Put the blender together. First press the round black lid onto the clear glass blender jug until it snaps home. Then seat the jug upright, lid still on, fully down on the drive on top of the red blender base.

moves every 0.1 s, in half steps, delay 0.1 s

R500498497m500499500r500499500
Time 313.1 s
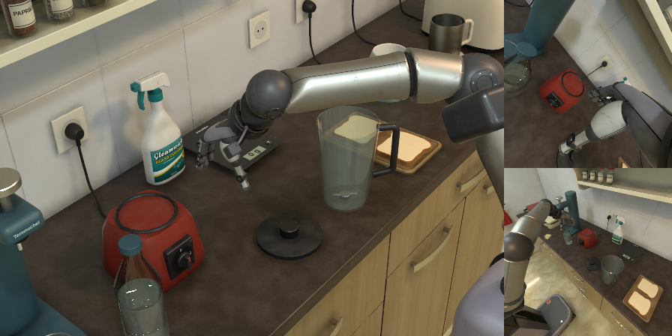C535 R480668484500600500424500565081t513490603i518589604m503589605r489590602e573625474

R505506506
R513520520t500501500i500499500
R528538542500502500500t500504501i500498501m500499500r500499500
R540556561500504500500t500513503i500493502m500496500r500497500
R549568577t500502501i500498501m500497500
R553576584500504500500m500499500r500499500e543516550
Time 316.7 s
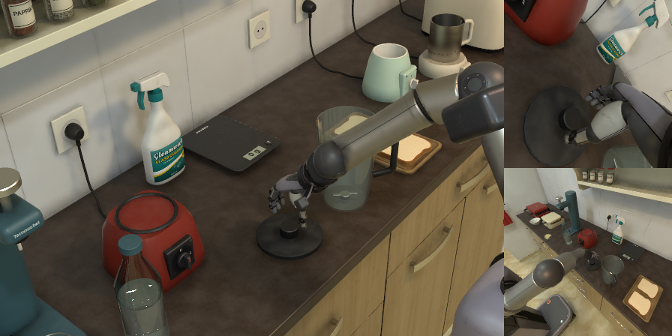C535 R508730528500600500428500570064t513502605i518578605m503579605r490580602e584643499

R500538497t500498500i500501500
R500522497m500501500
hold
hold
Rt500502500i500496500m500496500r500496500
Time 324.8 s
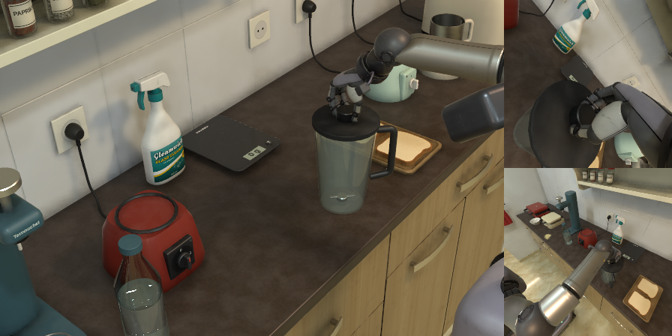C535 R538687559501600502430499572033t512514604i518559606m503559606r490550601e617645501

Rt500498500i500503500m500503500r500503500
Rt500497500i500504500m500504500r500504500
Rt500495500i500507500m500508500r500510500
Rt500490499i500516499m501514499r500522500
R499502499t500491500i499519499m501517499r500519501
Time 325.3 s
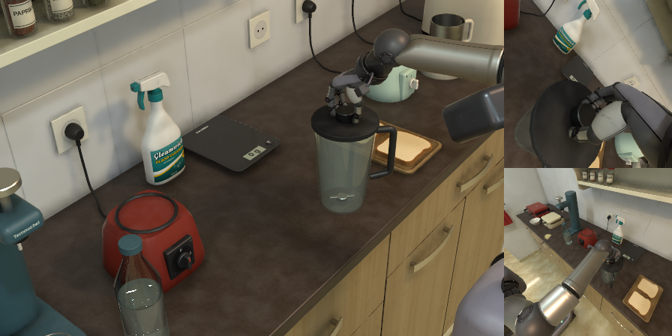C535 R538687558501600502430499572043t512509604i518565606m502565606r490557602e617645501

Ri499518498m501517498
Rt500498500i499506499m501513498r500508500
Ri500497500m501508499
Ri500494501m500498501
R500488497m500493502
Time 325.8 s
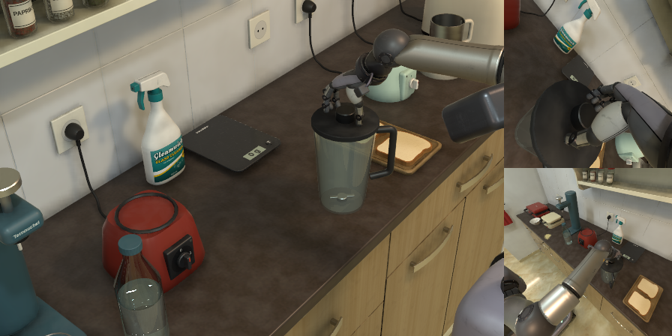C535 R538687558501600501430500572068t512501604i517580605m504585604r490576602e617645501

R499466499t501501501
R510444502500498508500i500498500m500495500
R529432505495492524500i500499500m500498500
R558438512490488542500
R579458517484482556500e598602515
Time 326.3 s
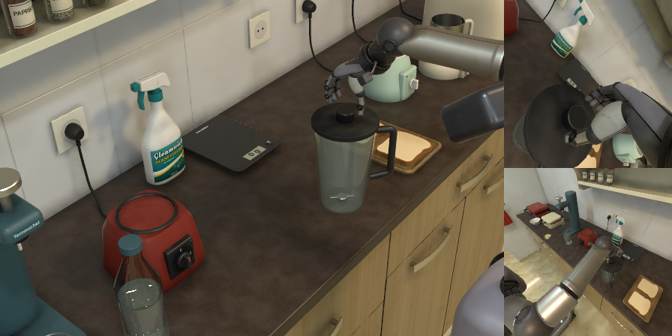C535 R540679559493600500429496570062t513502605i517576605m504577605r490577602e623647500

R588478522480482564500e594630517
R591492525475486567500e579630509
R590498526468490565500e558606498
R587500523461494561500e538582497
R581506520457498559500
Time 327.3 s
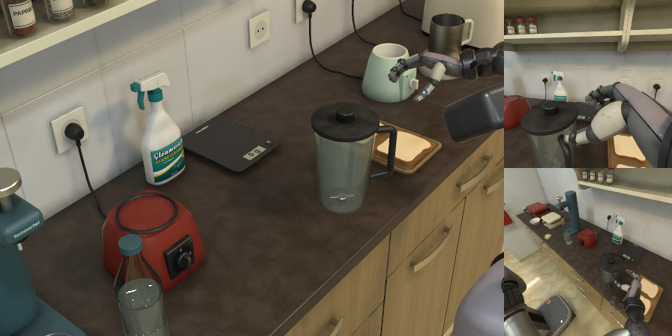C535 R572678567418546465449470580062t513502605i517576605m504577605r490577602e647689496

R527564491461544547500
R522568488464544547500
R516570488465542548500
R511572485468542551500
R506570486471540551500
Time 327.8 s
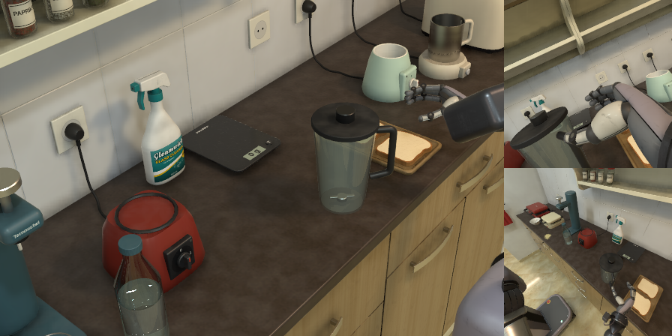C535 R577691566401506487486483597062t513502605i517576605m504577605r490577602e654710481

R502566487475536550500
R498554489480530543500
R496542490484522533500
R496526493491514522500
hold
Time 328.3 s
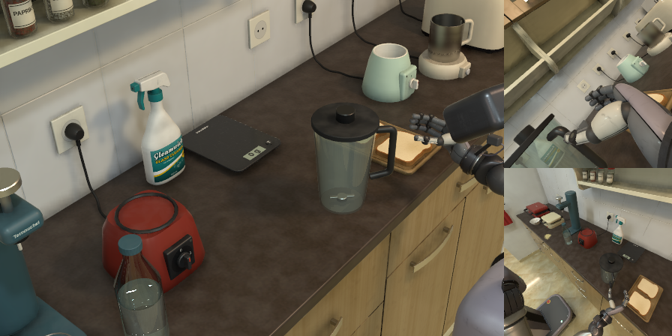C535 R578702564404475511512498599062t513502605i517576605m504577605r490577602e649726470

R499504499
hold
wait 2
Rt504502500i500503500
Rt526517499i501513497m500509501r500503500
Rt544538489i503525492m500526498r499516498
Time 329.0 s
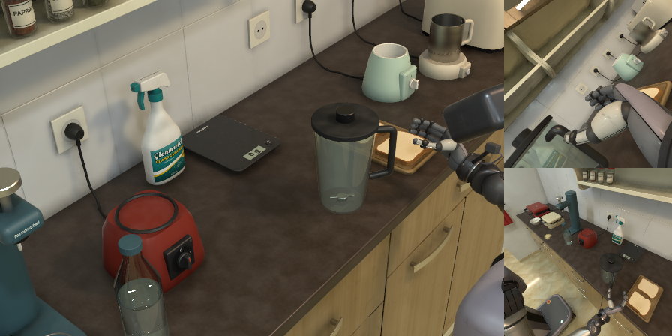C535 R578703564405471514515500599062t515503605i517578605m504577605r490577602e646729468

Rt544558473i504536482m500538491r498526494
Rt518566461i504529483m500538484r496538482
Rt493554465i502517487m500528483r497529482
Rt484533478i501506494m500515488
Rt489514490i500500499m500505495r499506494
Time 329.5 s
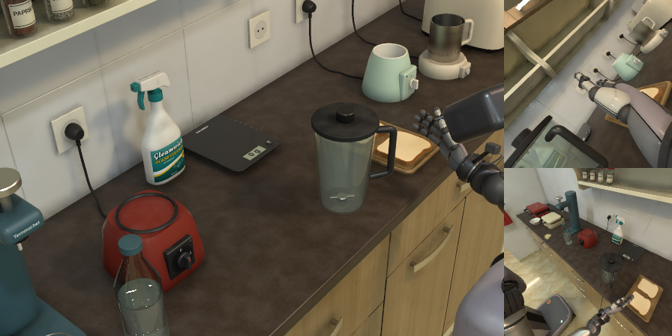C535 R578703564405471514515500599029t557579567i522616587m504625590r486617586e647729468

Rt495503499i499486507m500495504r500499501
Rt501497502i498467510m500472513r501483511
Rt503495504i498458503m500453509r502463512
Rt504495504i499466496m500454502r503455504
Rt504496503m500471495r502463495
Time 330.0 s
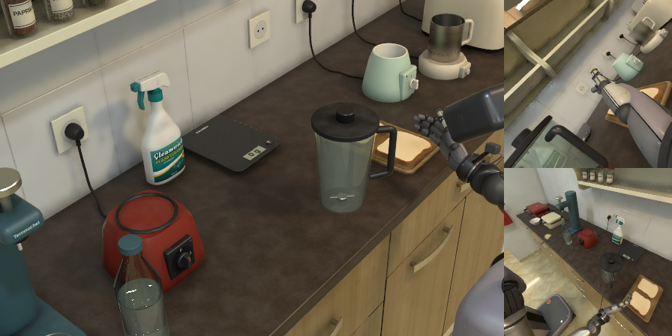C535 R578703564405471514515500599000t551583565i520580594m504591600r487595596e647729468

Rr501480493
Ri500497498m500495497
hold
R489498497r500499500
R473498495
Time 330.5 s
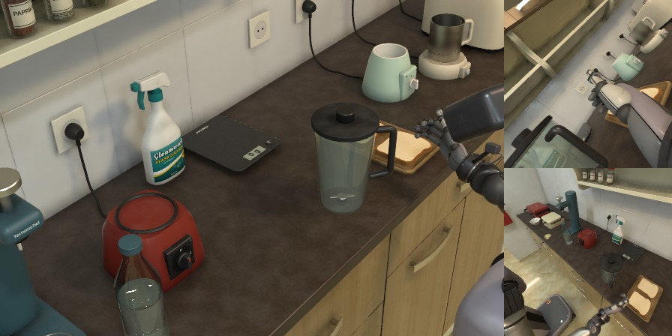C535 R578703564405471514515500599000t554580567i520567588m504571594r489566589e646729469

R455498492
R438500489
R430500489
R426498487
R428498487
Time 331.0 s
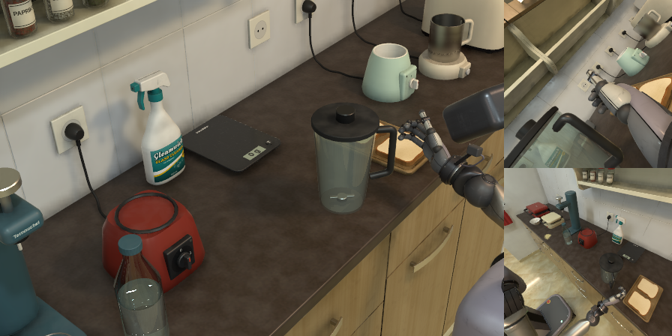C535 R565703562405471514515500599000t554580567i520567588m504571594r489566589e643730472

R431498487
R441498489
R454498491
R469500493
hold
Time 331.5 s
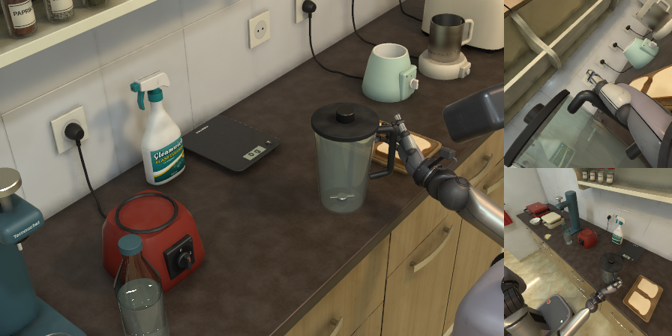C535 R554703561405471514515500599000t554580567i520567588m504571594r489566589e638732476

hold
R497498497
Ri499489494m500488493r501489494
hold
Ri499490494m500488493r501489493
Ri500491492m500490492r500491492
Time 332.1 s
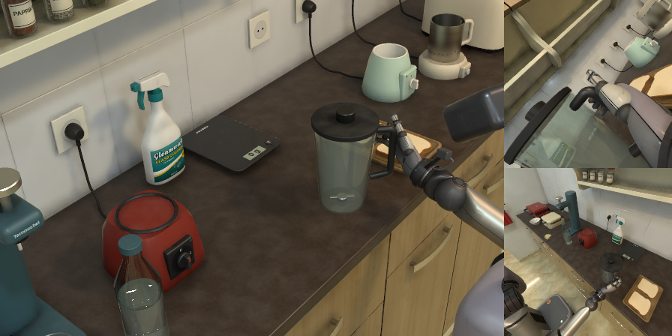C535 R553703560405471514515500599000t554580567i519558583m504561588r490556584e638731476

Ri500492492m500491491r500492492
Ri500493492m501492491r500493491
Ri500495491m501494491r500494491
Ri500495491m500494490r500495491
Ri500495491m500494490r500495491
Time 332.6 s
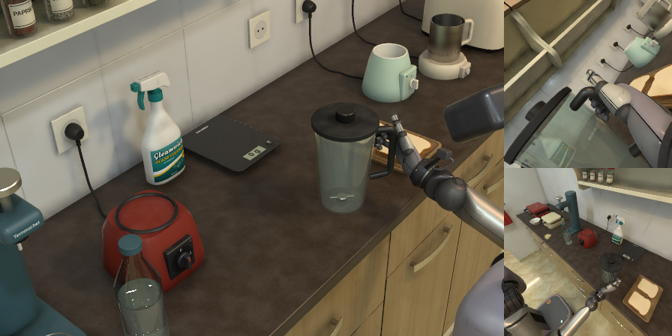C535 R553703560405471514514500599000t554580567i519547571m505549575r490545571e638731476

Ri500499499m500494490r500495490
Ri500501502m500495490r500495490
Ri500500499m500498496r500498496
Ri500500499
Rm500500499r500500499
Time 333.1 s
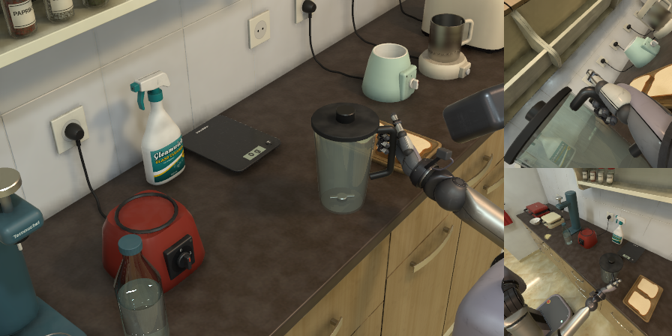C535 R553703560405471514514500599000t554580567i519545568m504542563r490539559e638731476

Ri500499498r500500499
Ri500499497m500500498r500500498
Rm500500497r500500498
Ri500499497
Ri500499497m500500497r500500497
Rm500500497
Ri500499497m500500497r500500497
Ri500499497m500500496
Rr500500497
Ri500499497
Rm500500496
Ri500499497r500500497
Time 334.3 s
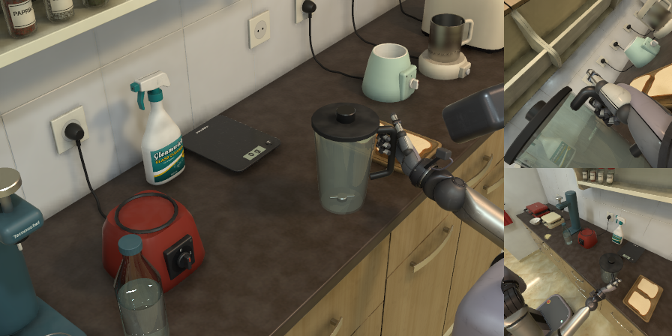C535 R553703560405471514515500599000t555580566i519543565m504540559r490538553e638731476

hold
Ri500499497m500500496
Rr500500497
hold
Ri500499497m500500496
Rr500500497
hold
hold
Ri500499497m500500496r500500497
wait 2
Rr500501497
Ri500499497
Rm500500496
hold
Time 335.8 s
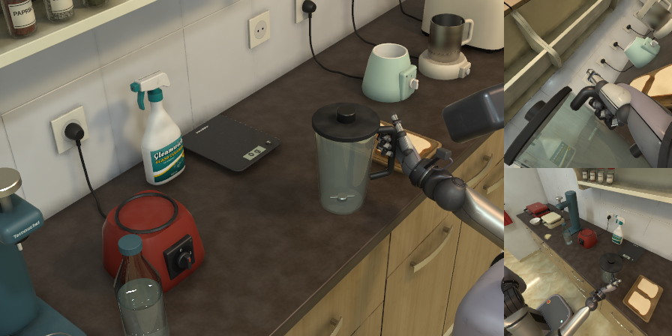C535 R553703560405471514515500599000t555580566i519542564m504538557r490536548e638732476

Rr500501498
Ri500499497
hold
Rm500500496r500501498
hold
Ri500499496
Rr500501498
Rm500500496
hold
Rr500501498
Ri500499496m500501496
Rm500501496
hold
Rm500501496
hold
Ri500499496m500501497r499501498
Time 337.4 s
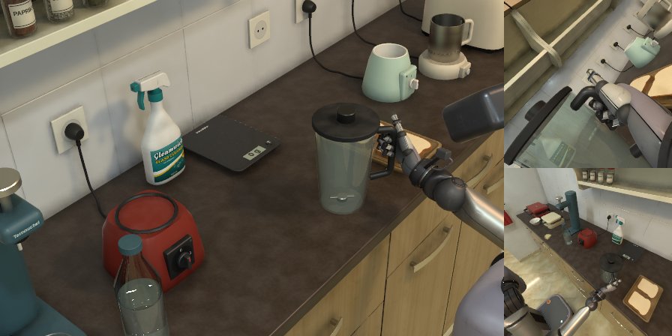C535 R553703560405471514515500599000t555580566i518540563m504536552r490536547e638732476

Rm500501497
Rm500501497
Rm500501497
Rm500501497r500501498
Ri500499496m500501497
Rm500501497
Rm500501497
Rm500501497
Ri501500496m500501497
R499496499r500501498
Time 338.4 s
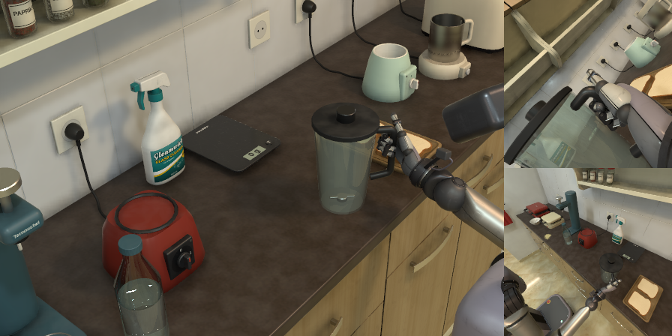C535 R553703560405471514515500599000t555580566i519537560m504535547r490535546e638732476

R499482499497500503500
R497462497496500504500i500500496
R492436494495500507500r500501498
R481414488494498508500i500500496m500502498r500501498
R461400481t496502499i500500496r500501498
R443392479497496506500t495502499r500501498
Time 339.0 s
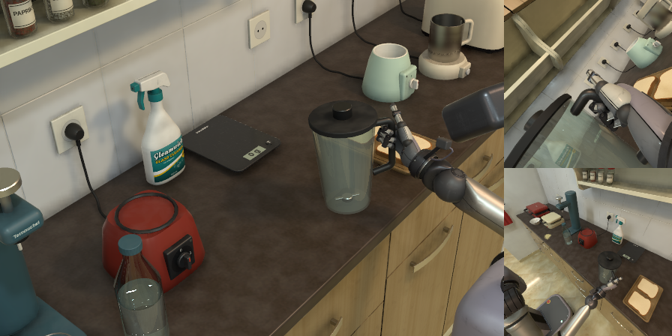C535 R551693560406468515514503599000t554580567i518535558m504535546r490535545e642722483

R432392476498494504500t495503499i500500496r500501498e504384581
R432396476499494501500t495502499r500501498e505332585
R437412476499494501500r500501498e504282575
R446426477i500500496e485262555
R449434477501496501500t498501500r500501498e465300533
